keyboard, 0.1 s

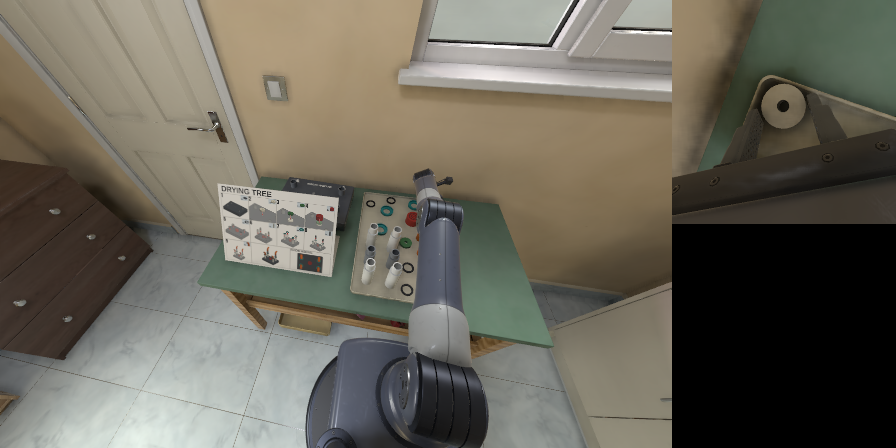R 449 739 726, 50 83 24, 43 0 -90, 51. Base. Head 10 51. Camera 769, 0 77 63, 100 0 0

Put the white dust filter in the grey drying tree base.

> f3
